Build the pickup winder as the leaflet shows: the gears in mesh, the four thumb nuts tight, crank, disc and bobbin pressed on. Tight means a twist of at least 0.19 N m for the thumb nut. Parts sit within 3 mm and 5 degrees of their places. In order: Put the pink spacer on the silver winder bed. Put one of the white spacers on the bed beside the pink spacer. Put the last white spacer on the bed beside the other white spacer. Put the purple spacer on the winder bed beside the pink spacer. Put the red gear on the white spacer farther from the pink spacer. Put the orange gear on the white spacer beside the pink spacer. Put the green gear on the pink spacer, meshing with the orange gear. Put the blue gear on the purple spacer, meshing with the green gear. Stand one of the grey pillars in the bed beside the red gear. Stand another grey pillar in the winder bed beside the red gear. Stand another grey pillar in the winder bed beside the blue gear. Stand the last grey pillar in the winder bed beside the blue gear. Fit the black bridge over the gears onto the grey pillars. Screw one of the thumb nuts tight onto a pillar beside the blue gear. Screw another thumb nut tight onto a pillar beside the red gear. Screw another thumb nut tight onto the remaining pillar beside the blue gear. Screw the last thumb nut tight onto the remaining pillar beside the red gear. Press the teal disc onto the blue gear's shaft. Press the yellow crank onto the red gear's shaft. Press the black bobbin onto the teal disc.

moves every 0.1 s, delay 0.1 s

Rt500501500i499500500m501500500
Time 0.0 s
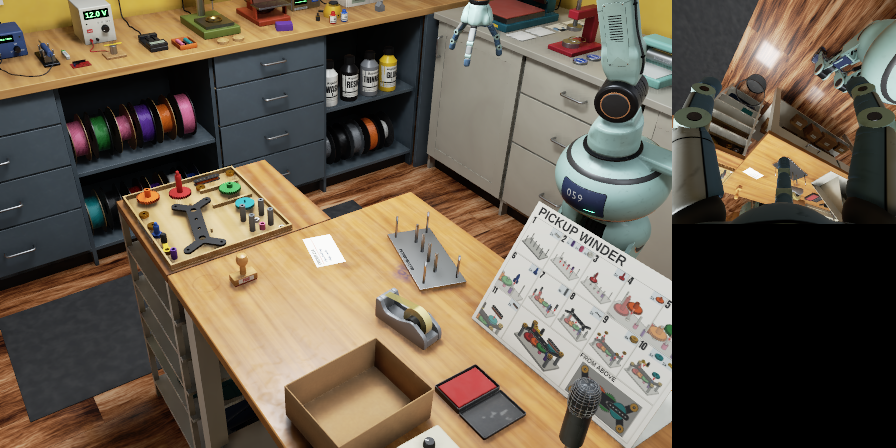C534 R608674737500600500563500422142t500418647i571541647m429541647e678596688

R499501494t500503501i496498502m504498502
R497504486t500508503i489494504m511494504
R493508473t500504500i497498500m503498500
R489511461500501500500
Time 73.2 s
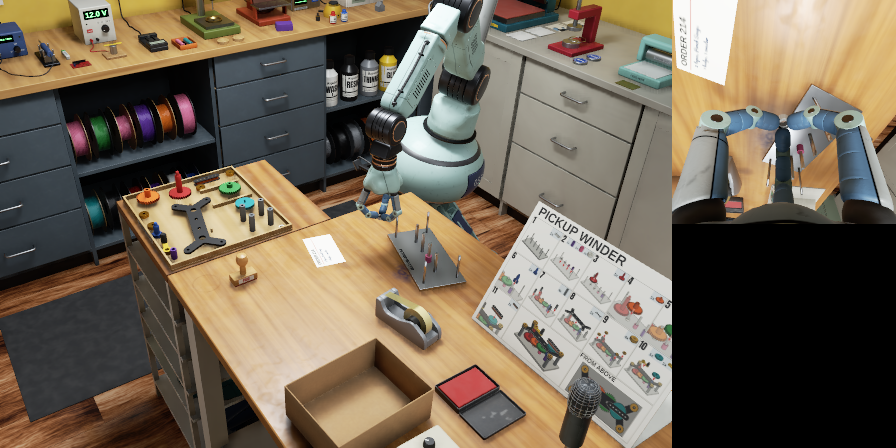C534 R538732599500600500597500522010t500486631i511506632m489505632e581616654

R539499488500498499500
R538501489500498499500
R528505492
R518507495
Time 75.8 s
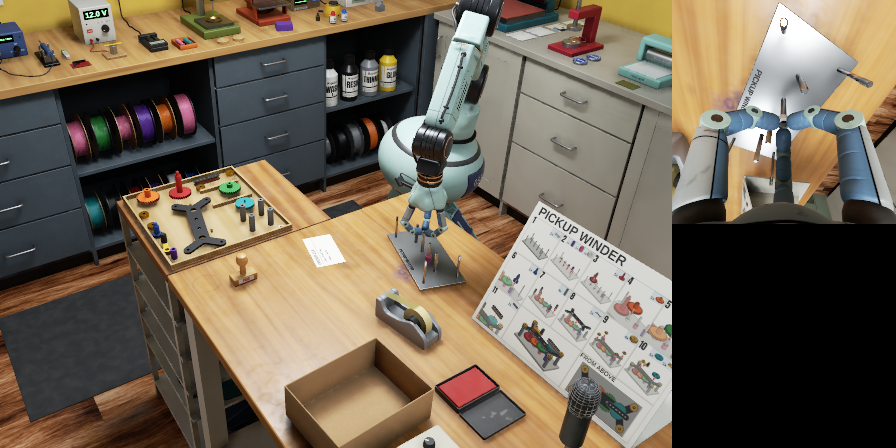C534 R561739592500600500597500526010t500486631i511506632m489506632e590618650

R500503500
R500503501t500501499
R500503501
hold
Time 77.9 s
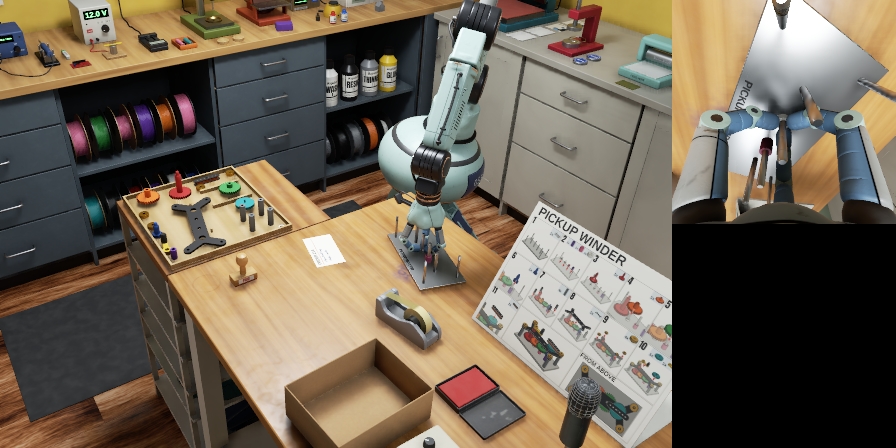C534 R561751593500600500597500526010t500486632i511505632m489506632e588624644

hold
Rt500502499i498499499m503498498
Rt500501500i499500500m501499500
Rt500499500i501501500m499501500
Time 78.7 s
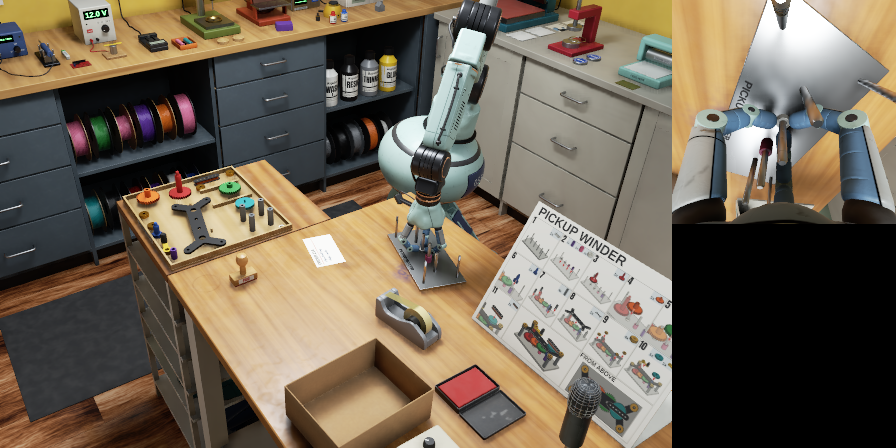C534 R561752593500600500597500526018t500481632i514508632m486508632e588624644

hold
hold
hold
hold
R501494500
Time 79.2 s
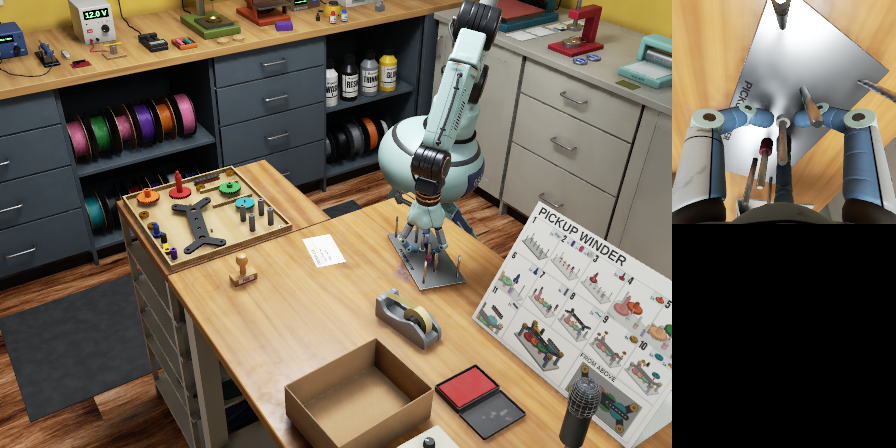C534 R561752593500600500597500526025t500479632i518510632m482510632e588624644

R501488500
R500486500
R500486501
R500482500
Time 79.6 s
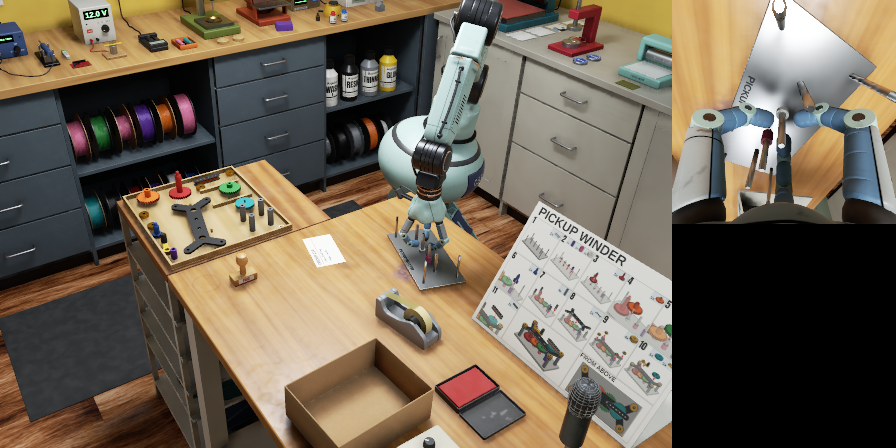C534 R561746593500600500597500526025t500479632i518510632m482510632e589621647

R499478500
R500476501
R500477500
R500481500
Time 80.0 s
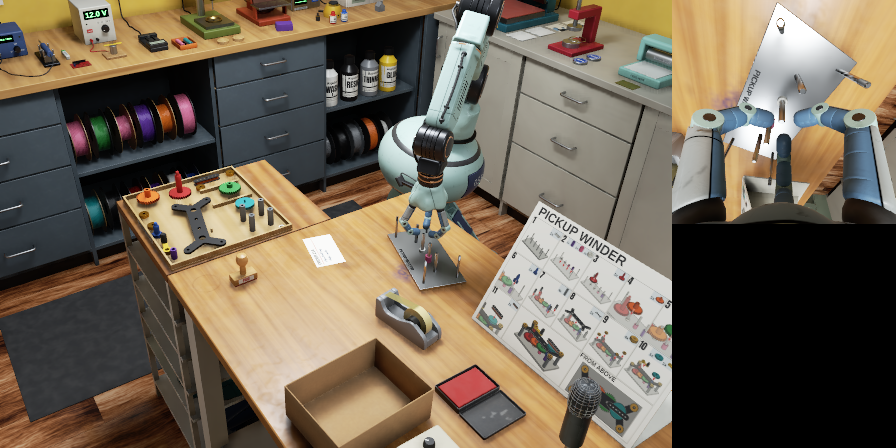C534 R561737593500600500597500526025t500479632i518510632m482510632e590617650

R500487500
R500493499
hold
hold
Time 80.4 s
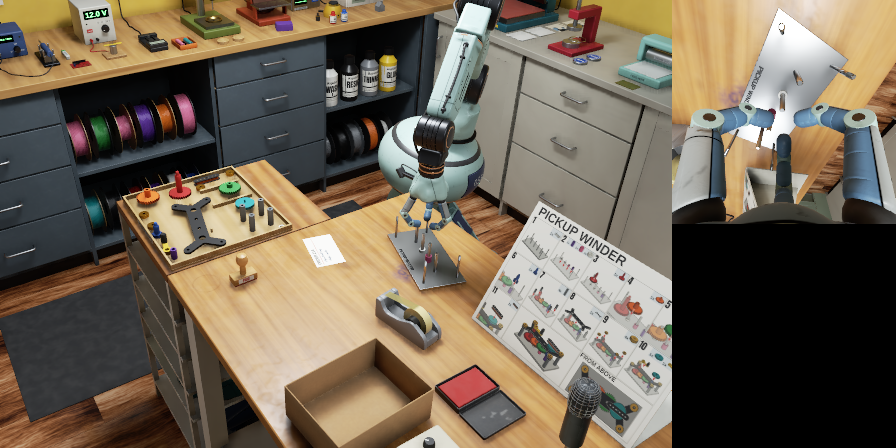C534 R561732593500600500597500526025t500479632i518510632m482510632e591615653

hold
R495499501500502500500
R488498502500506500500
R479497502500510500500
R472496502500514500500
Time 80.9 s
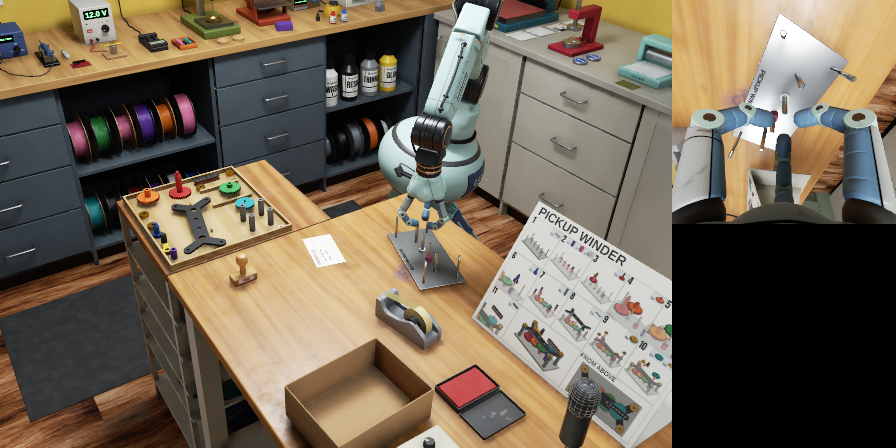C534 R559732593500600500598500522025t500479632i518510632m482510632e590615653

R470495503500515500500
R470495504500515500500t500494500i505503500m495503500
R465498504500516501500t500491501i508505500m492505500
R459501504500518501500t500495500i505503500m496503500
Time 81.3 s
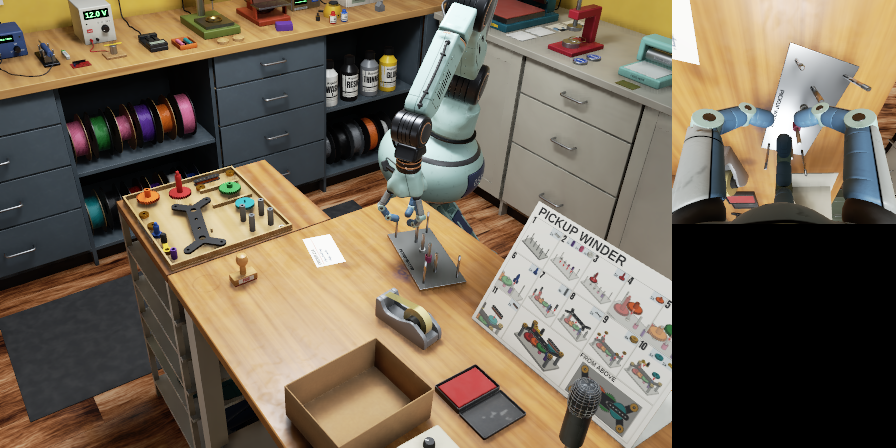C534 R545730594500600500600500497031t500476632i520511632m480512632e581616653

R458503505500519500500t500492504i512507508m489507508
R458504505500518500500t500493503i508504505m492504505
R458504505500518500500t500487511i512507511m488507511
R458503505500518501500t500491508i505503505m495503505
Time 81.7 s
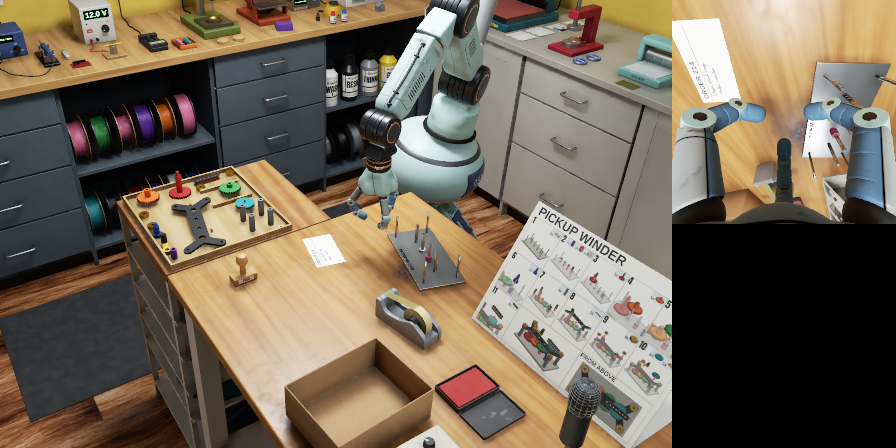C534 R526731596501600500595499470054t500467636i531518638m469518638e570621652

R459503505500518501500t500485509i513508507m487508507
R459503505500519500500t500497502i501501502m499501502
R457503505500519500500t500489503i510506503m490506503
R456502504500518501500t500501500i498499501m502499501
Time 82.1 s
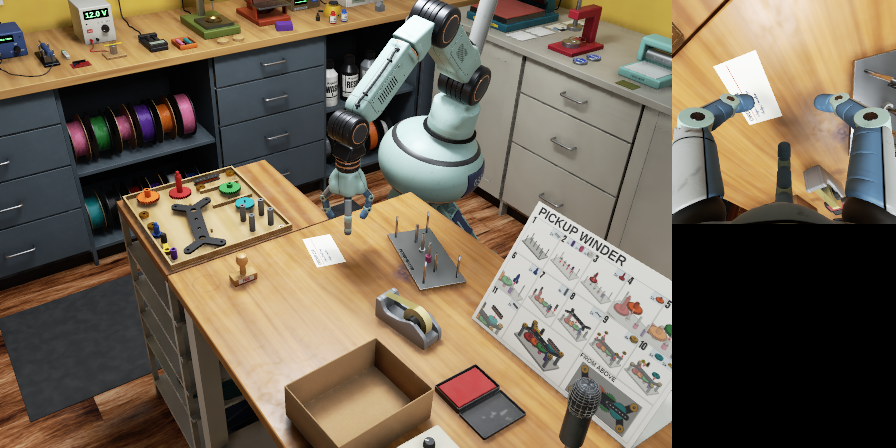C534 R510732598501600500585499448077t500454646i541524645m459524645e562626652

R458502505500518501500t500491501i509505501m491505501
R458502506500518501500t500488500i510506500m489506500
R459503506500518501500t500475500i521512500m479512500
R461504506500517500500t500472500i521512501m479512501
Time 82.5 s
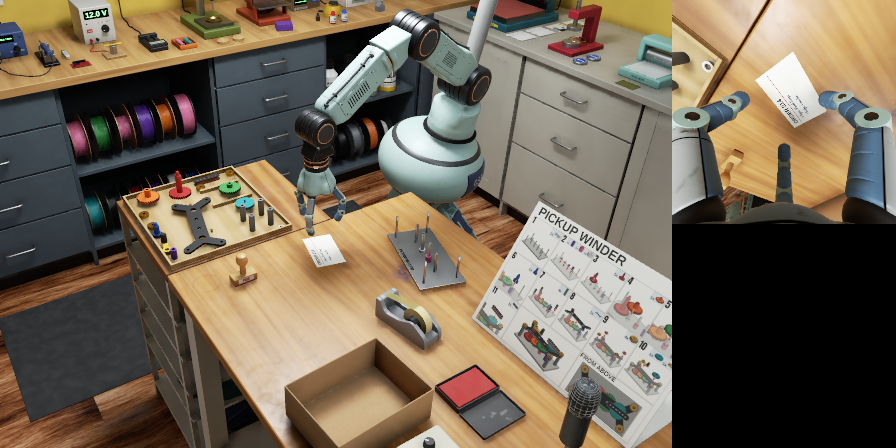C534 R492733600500600500568500426093t500446647i547527647m453528647e551634652

R476509504499511500500t500482500i518510499m482510499
R492515502t500493500
R500517500t500496499
R501517500t500497500
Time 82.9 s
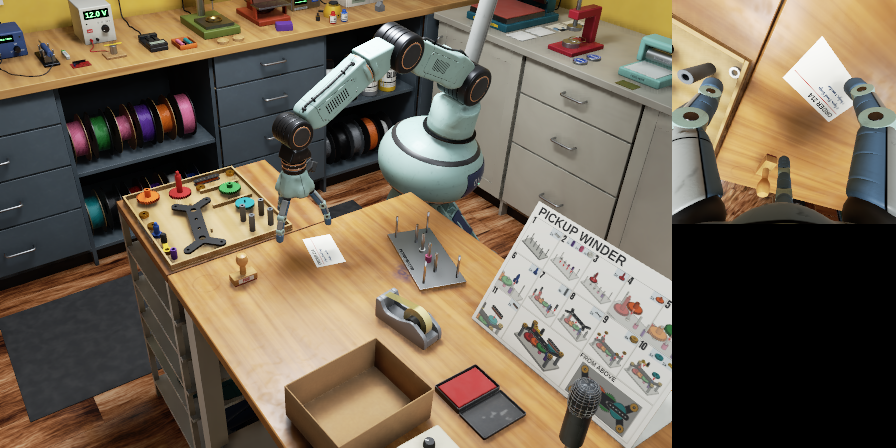C534 R481737602501600500554499416142t500420647i570540647m430540647e543641652

R500517500t500499500
R499516499
R499511499
R500505500
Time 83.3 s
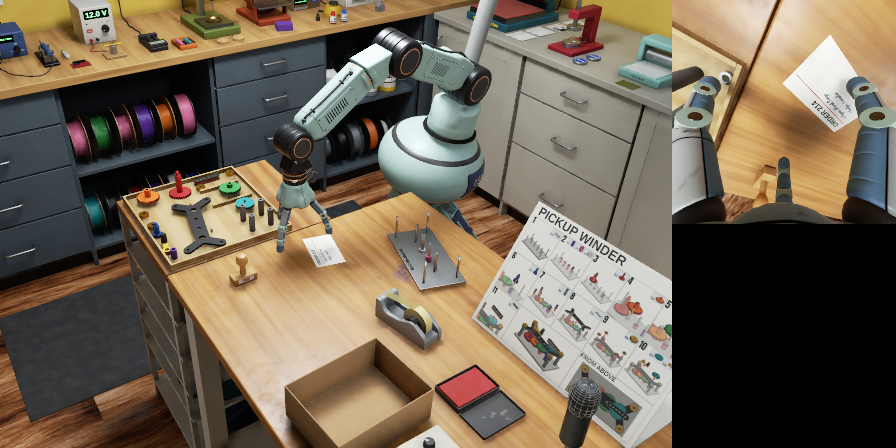C534 R481744602500600500555500416142t500418647i571541646m429541646e542645651

R500501500
R500501500
R500501500
hold
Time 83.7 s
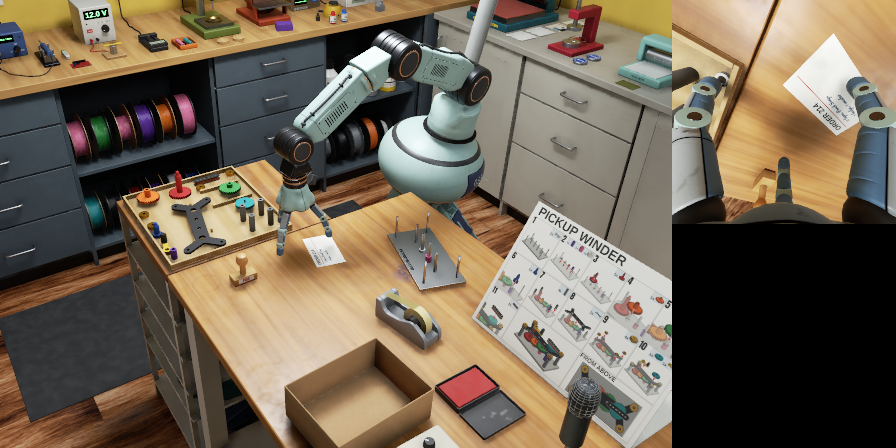C534 R481746602500600500555500416142t500418647i571541646m429541646e542646651

R500500500
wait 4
R501502500
R502505501
R501505501
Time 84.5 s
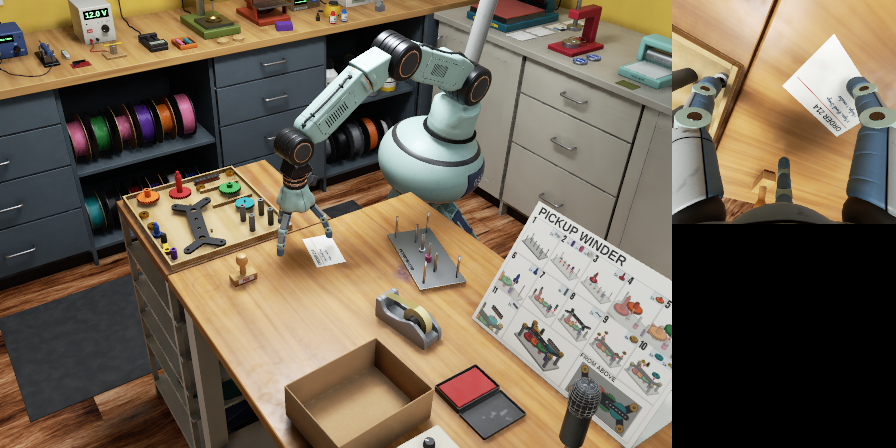C534 R481747602500600500555500416142t500418647i571541646m429541646e542646651

R500503500
R500503500
R500503500
R500503500
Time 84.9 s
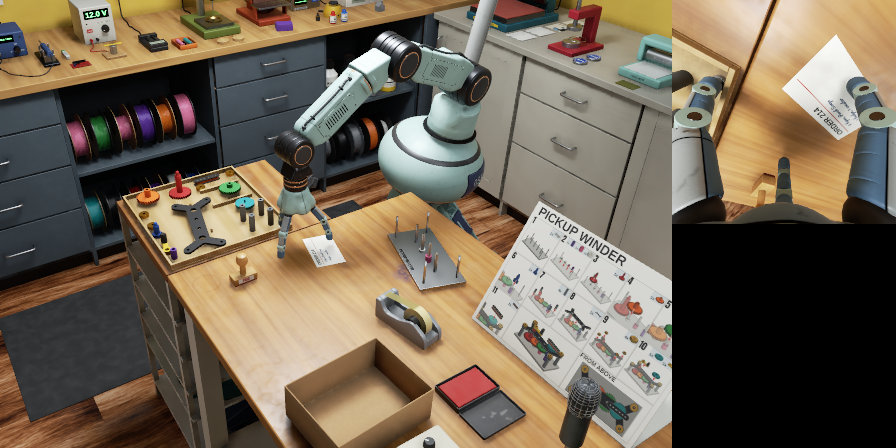C534 R481748602500600500555500416142t500418647i571541646m429541646e541646650

R500502500
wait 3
R499500500
R497500500
R495500500
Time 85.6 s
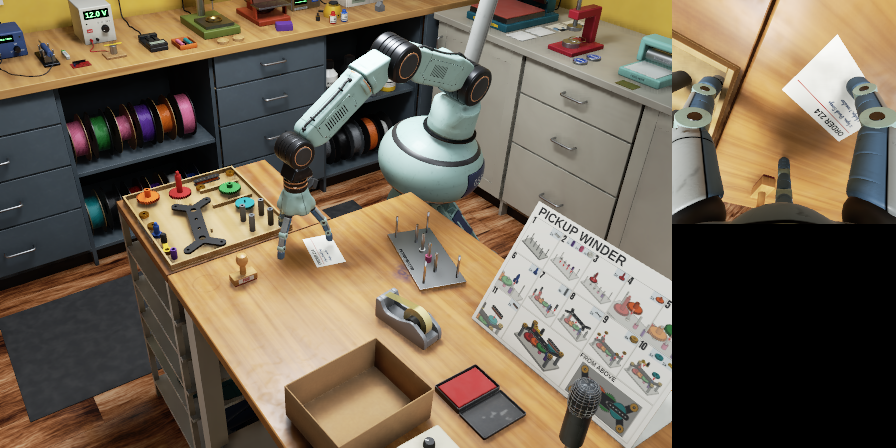C534 R481749602500600500555500416142t500418647i571541646m429541646e541647650

R494500500
R494501500
R494501500
R494500500
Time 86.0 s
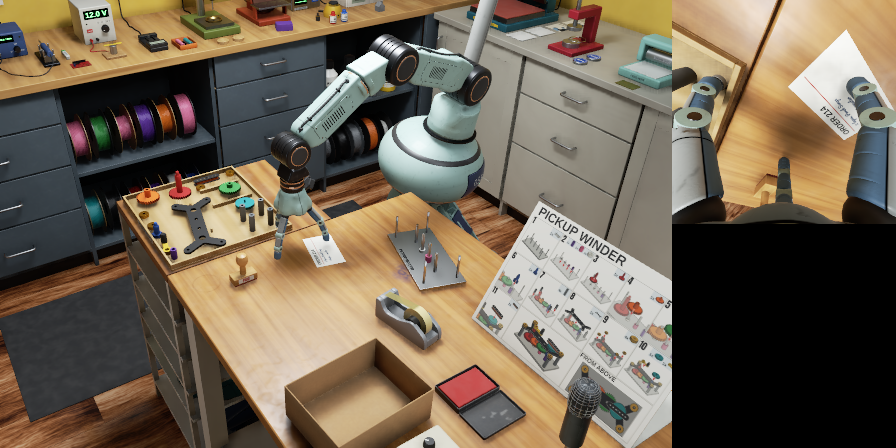C534 R479749602500600500555500416142t500418647i571541646m429541646e540649651

R494500500
R494501499
R494501498
R494500498
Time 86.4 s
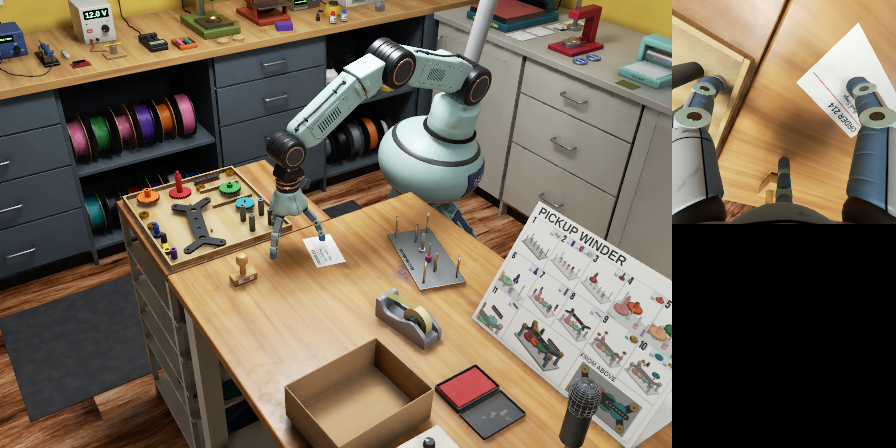C534 R476749602500600500555500416142t500418647i571541646m429541646e538651651

R494500498500500500500
R493500498
R493500499
R494500501
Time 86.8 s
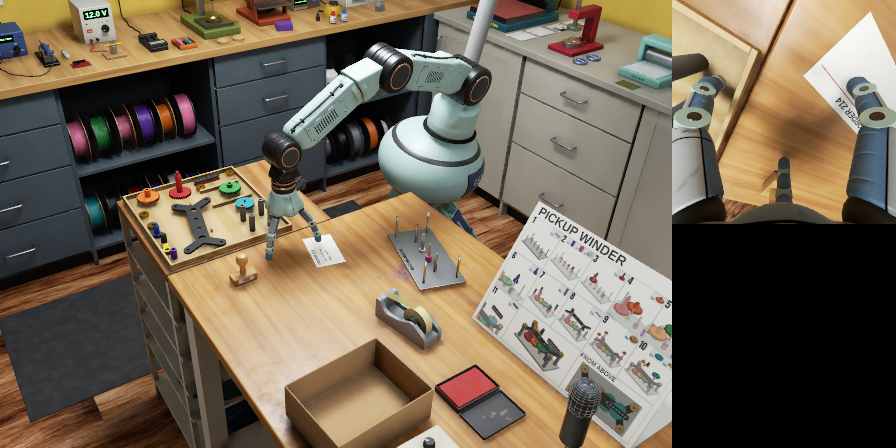C534 R473749601500600500555500416142t500418647i571541646m429541646e536655651

R495500502
R495500502
R495500503
R495500503
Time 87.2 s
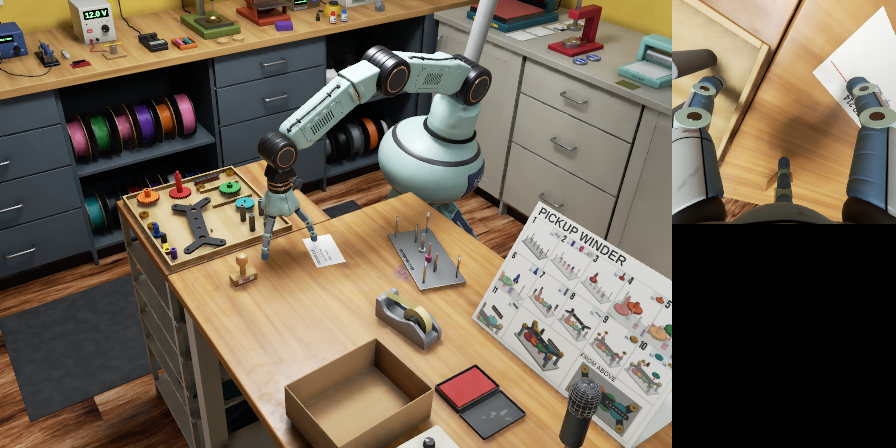C534 R471749601500600500555500416142t500418647i571541646m429541646e535656651

R495500503
R495500503
R496500504
R496500505
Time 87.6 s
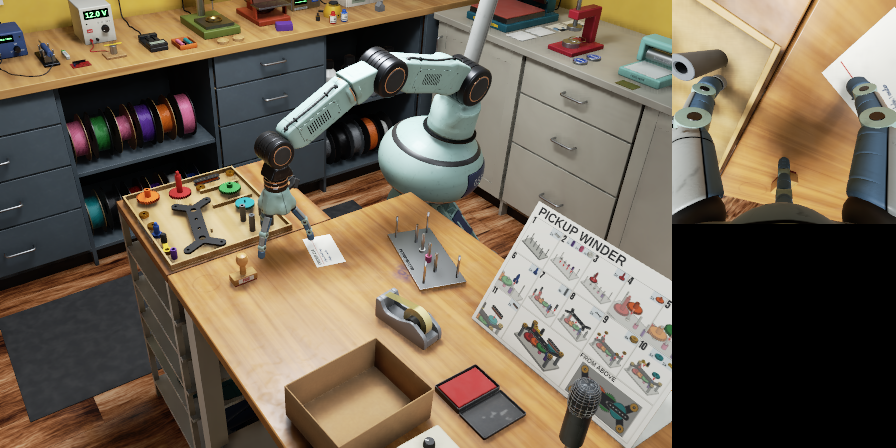C534 R468749603500600500555500416142t500418647i571541646m429541646e534657652

R496500505
R496500505
R496500506
R496500506
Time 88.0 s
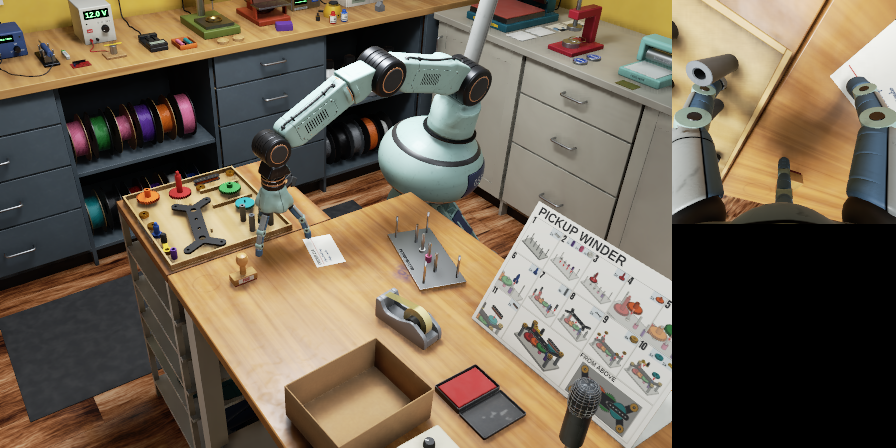C534 R467749605500600500555500416142t500418647i571541646m429541646e533657654

R496500505
R498501503
hold
R500500500
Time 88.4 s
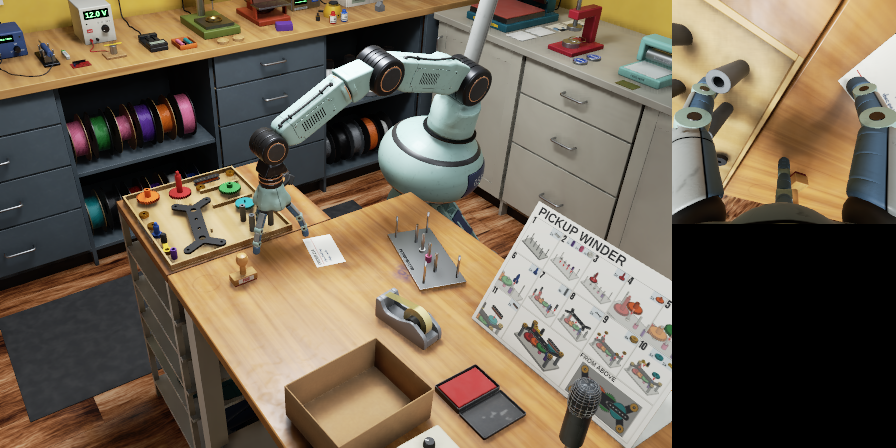C534 R465749607500600500555500416142t500418647i571541646m429541646e532657654

hold
hold
R500499500
R500496500
R500491500
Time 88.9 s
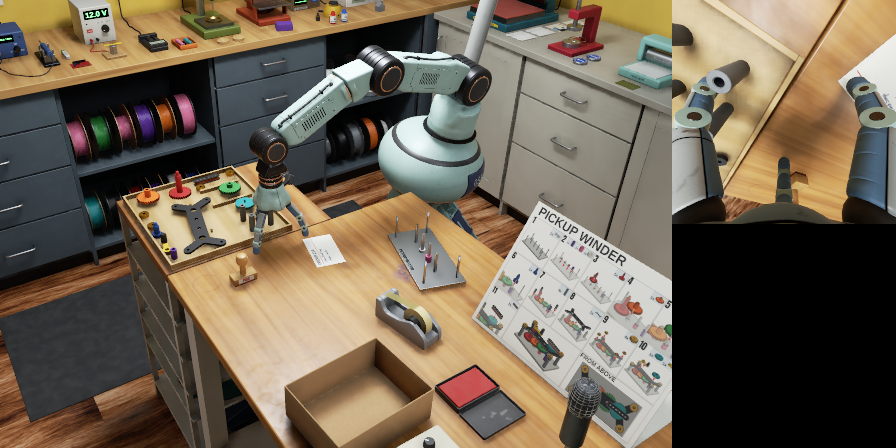C534 R465749607500600500555500416142t500418647i571541646m429541646e532657654

R500482500
R501474500
R501469500
R500471501500499500500t500505500i495497500m505497500
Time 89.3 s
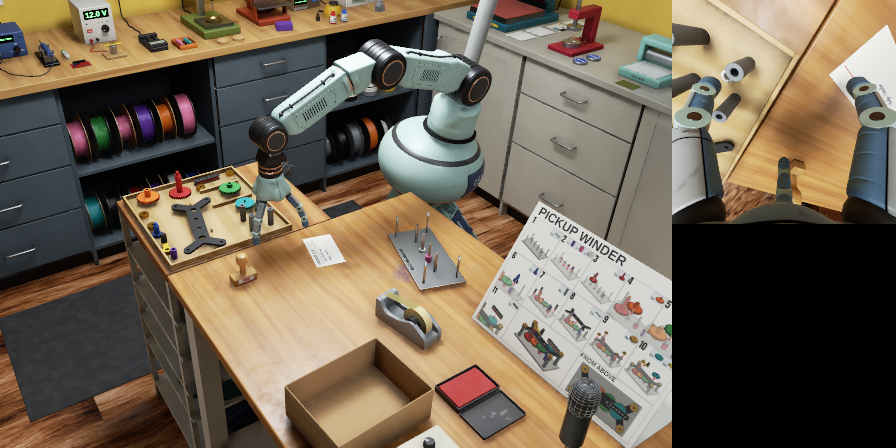C534 R466740607500600500555500416142t500418647i571541646m429541646e533653655

R497483504500493500500
R494495508500486500500t500510500i491495500m509495500
R493501509500483500500t500510500m509495500
R493501509500482500500t500509500i491495500m508495500
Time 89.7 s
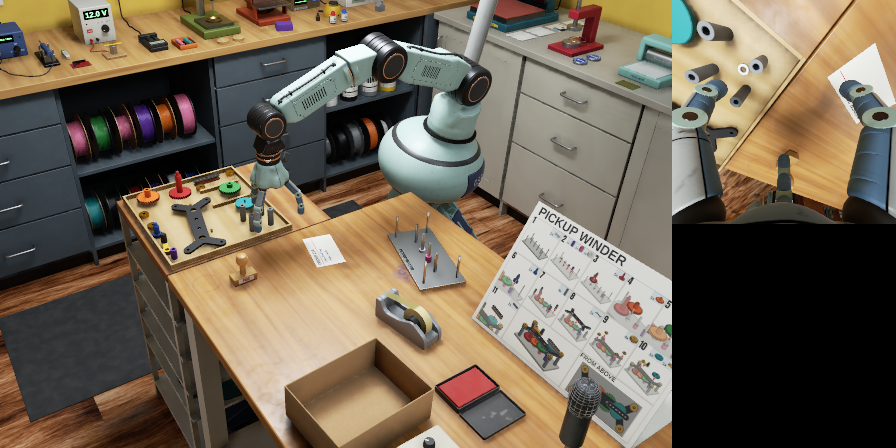C534 R464734609500600500566500425130t500426647i563536647m437536647e534649657

R494501509501483500500t500507500i489494500m510494500
R494500509501483500500t500506500i489494500m510494500
R494501509500483500500t500506500i489494500m510494500
R494501510500483500500t500506499i489494500m510494500
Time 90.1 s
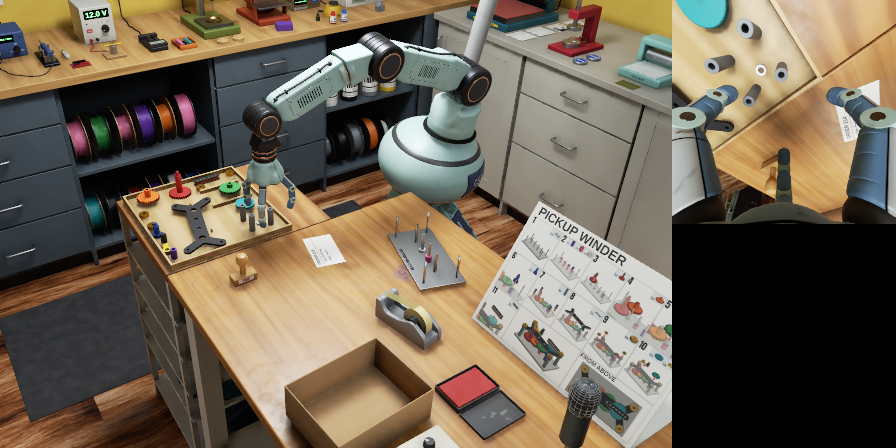C534 R461734613500600500583500444105t500436647i551530647m449529647e532650659

R494501510500483500500t500507499i489494500m510494500
R494501509500483500500t500508500i490494497m510494498
R494501510500483500500t500509500i490494493m510494494
R494501511500483500500t500509500i489493488m510494490
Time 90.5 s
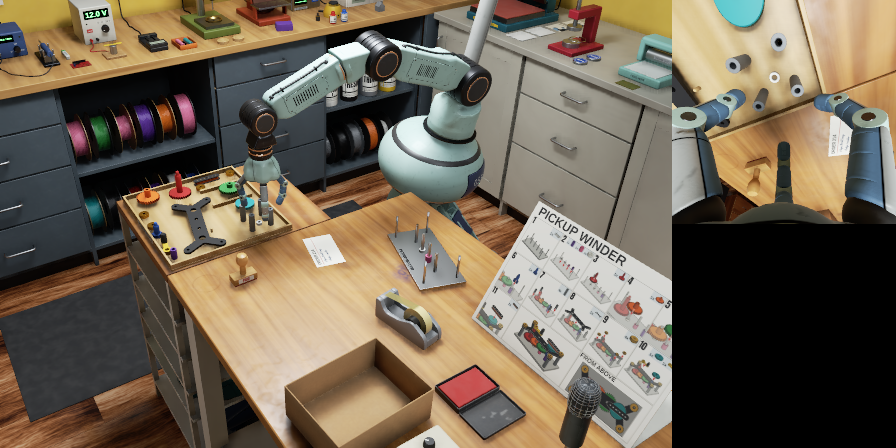C534 R458735618500600500596500471076t500447647i536521644m463521644e530649661

R493501511500483500500t500509500i489494489m511494488
R493501510500482500500t500512494i490494493m510494492
R493502510500482500500t500512490i491495497m510495495
R494502509500484500500t500512488i495497499m509495499
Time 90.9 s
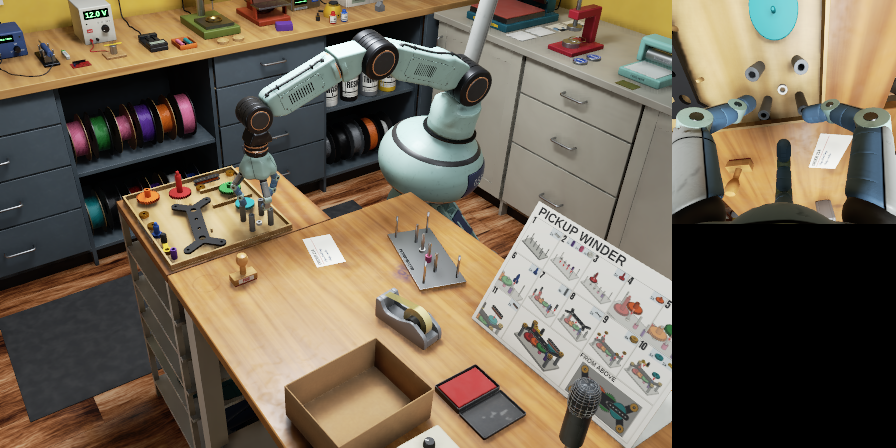C534 R456735622500600500600500494050t500459643i525514633m474515633e529649663

R496501505500490500500t500511491i495497499m505497499
Rt500509495i497498500m504498500
Rt500507498
R500501500t500505500
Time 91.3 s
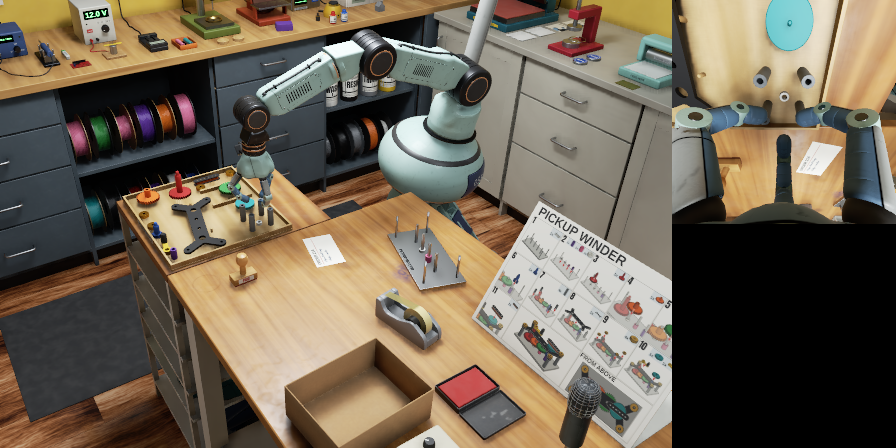C534 R454735624500600500600500506031t500474632i519511633m481511633e528650664

R500504500t500505500
R501508500t500503500i499499499m501499499
R501510500t500504499i496498498m504498498
R500510500t500500499i498499499m501499499
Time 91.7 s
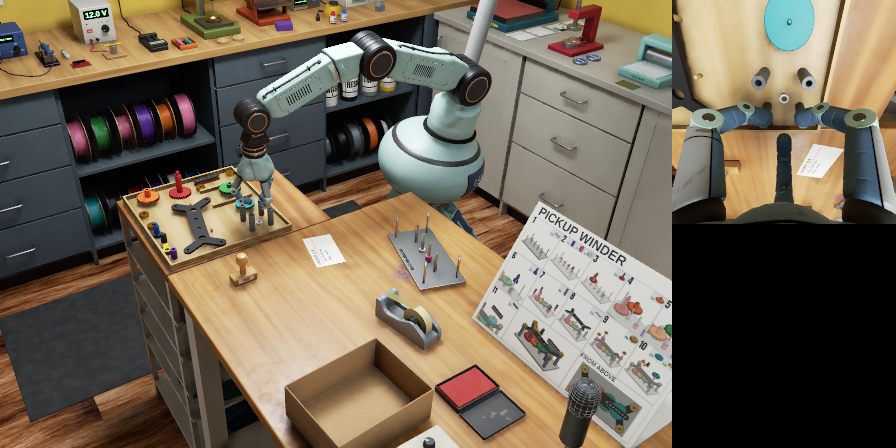C534 R454738624500600500600500506026t500478632i518510632m482510632e527651664

R500506500t500501501i501501501m499501501
R500502500t500500501i502501501m498501501
R500501500
hold
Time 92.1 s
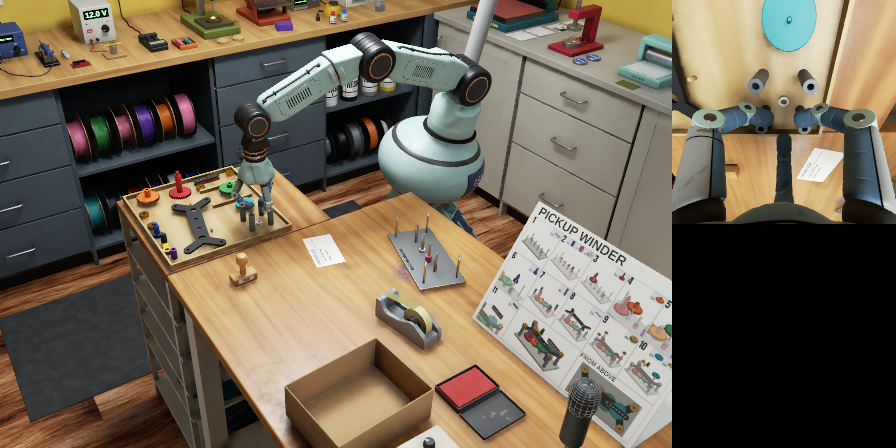C534 R455740624500600500600500506025t500479633i518510632m482510632e527652664

R500501499
hold
hold
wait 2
R499504501
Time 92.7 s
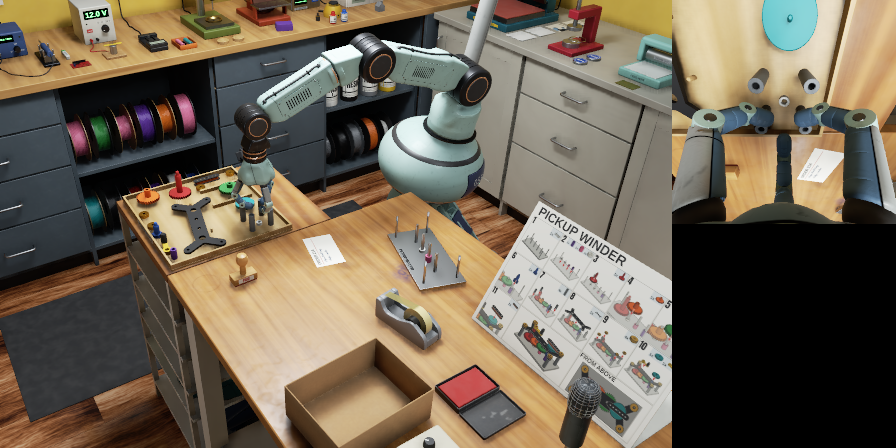C534 R455740623500600500600500506026t500479633i518510632m482510632e527652663

R498509501
R499511501
R500511501
R500510500
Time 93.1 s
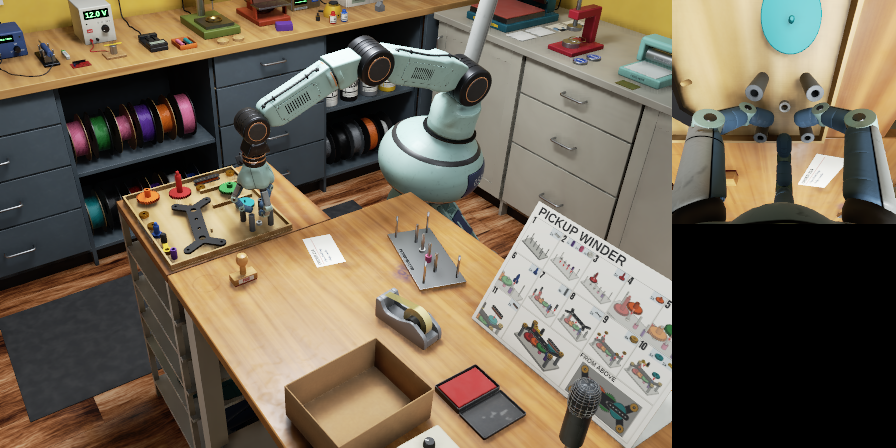C534 R454745624500600500600500506026t500479633i518510632m482510632e526654663

R500510499
R500510499
R501510500
R500509500
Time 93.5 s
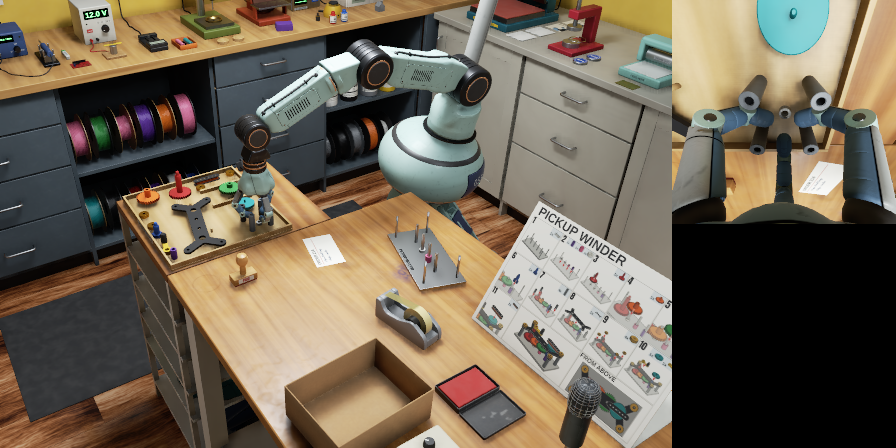C534 R454748624500600500600500506026t500479633i518510632m482510632e526656663

R499509500
R499507500
R500504501
R500502501
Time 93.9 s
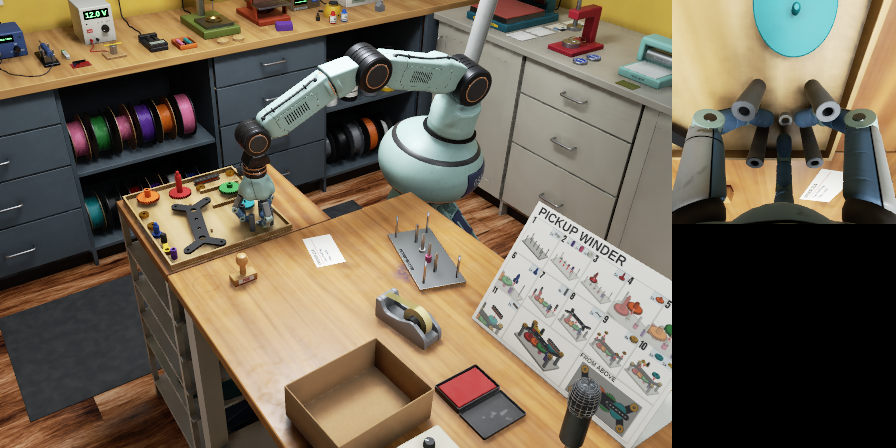C534 R454752624500600500600500506026t500479633i518510632m482510632e525658662

R500502500
hold
hold
hold
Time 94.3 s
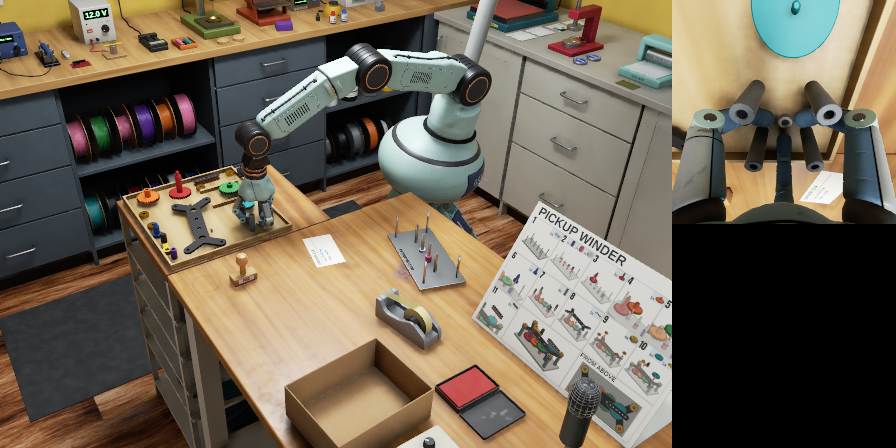C534 R454752624500600500600500506026t500479633i518510632m482510632e525658662

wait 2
R500501501
R500502501
R500503501
R500504501
hold
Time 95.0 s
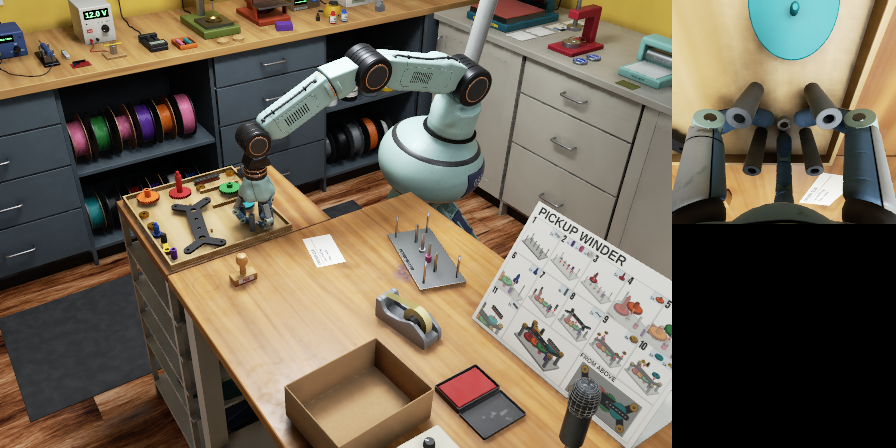C534 R454753624500600500600500506026t500479633i518510632m482510632e525658662

hold
hold
Rt500506500i496498500m504498500
hold
Ri496498500m504498500
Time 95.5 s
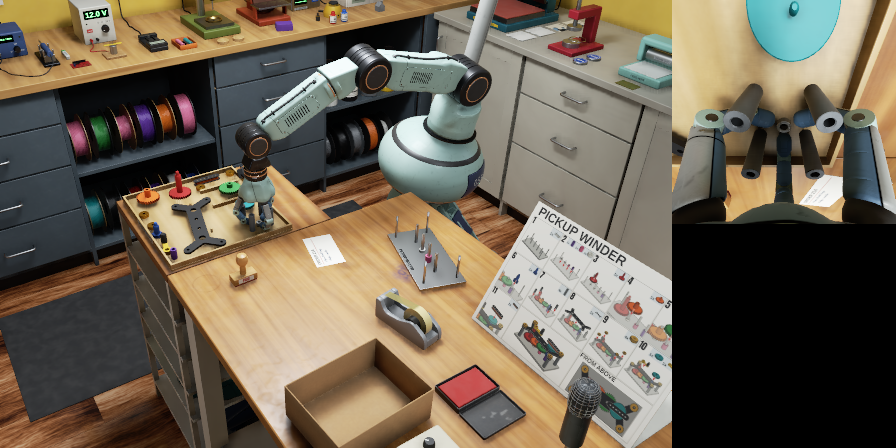C534 R454754624500600500600500506021t500482633i517510632m484510632e525659662

Rt500504500i496498500m504497500
Rt500504500i496498500m504497500
Rt500504500i496498500m504497500
Rt500500499i499499499m501499499
Rt500502498i496498497m504498497
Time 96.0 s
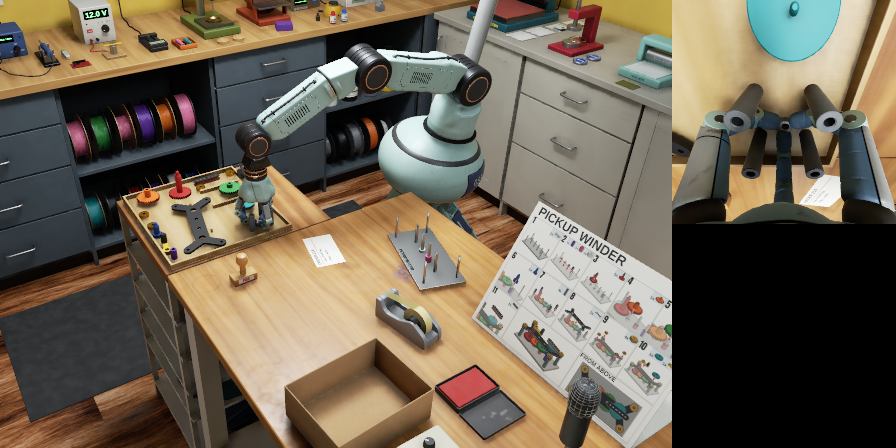C534 R454754624500600500600500506012t500487634i513507633m488507633e525659663

Rt500502497i496497496m504498496
Ri496498497
hold
R499499500
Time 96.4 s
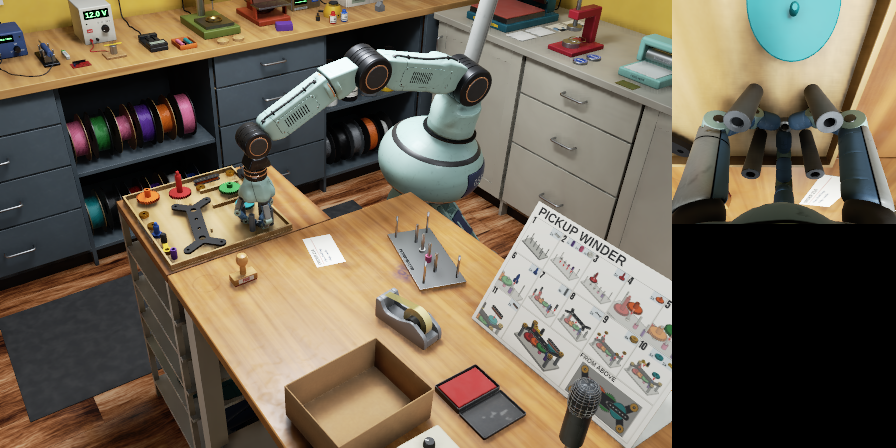C534 R454754624500600500600500506011t500487632i512507632m488507632e525659662

R499498500
R500496500
R501494500
R500492500
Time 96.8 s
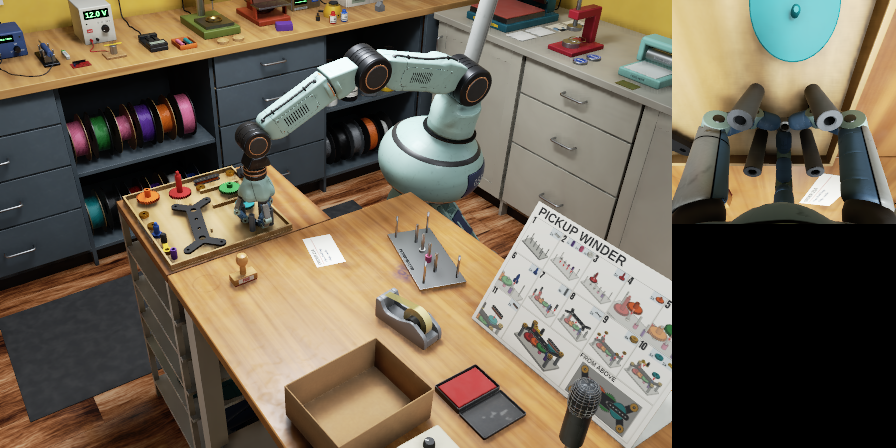C534 R454753624500600500600500506011t500487632i512507632m488507632e525658663

R500492499
R500491499
R500488500
R500486501
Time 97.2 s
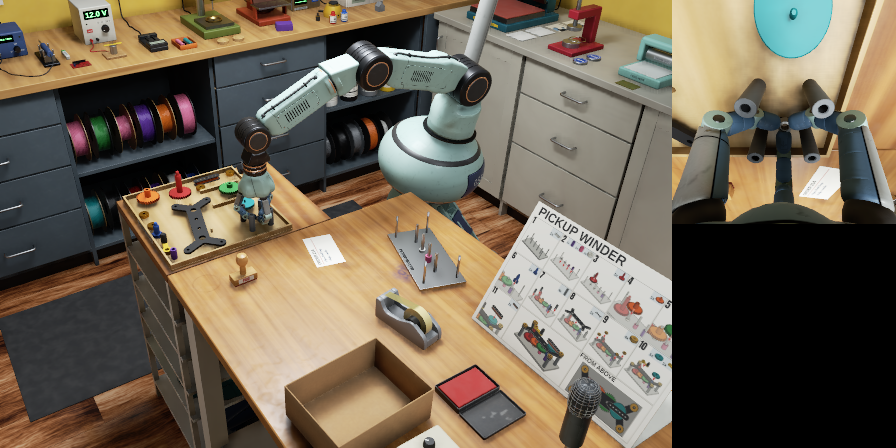C534 R454749624500600500600500506011t500487632i512507632m488507632e526656663

R501485501
R501486500
R501485499
R501487500
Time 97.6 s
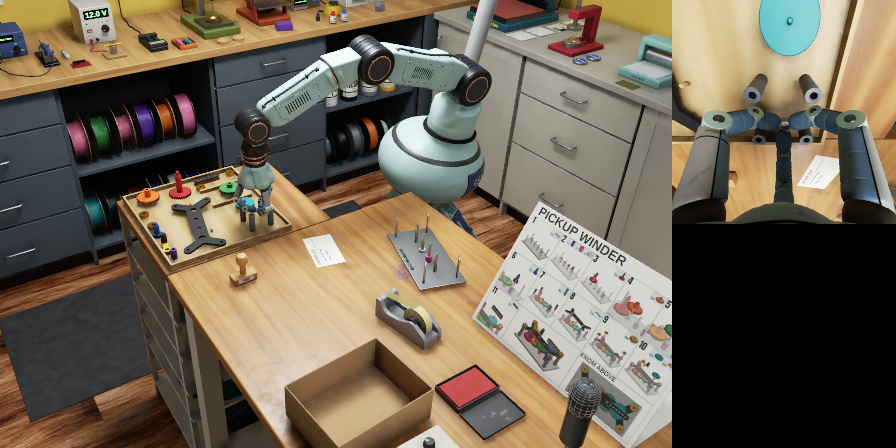C534 R454743624500600500600500506011t500487632i512507632m488507632e527653664

R500490500
R500494500
hold
hold
